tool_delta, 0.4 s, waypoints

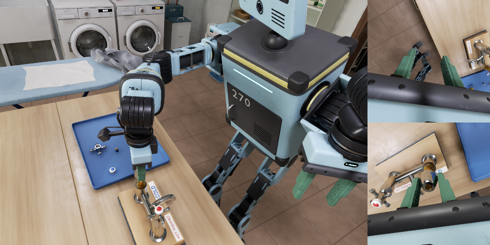R -76 537 437, 0 100 0, -26 0 97, 33. L 269 350 253, 0 100 -1, -98 0 18, 50. Base. Camera 1563, 5 63 78, 100 -9 0

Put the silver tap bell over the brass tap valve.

R500501509500500500494 L500500500 B500500500
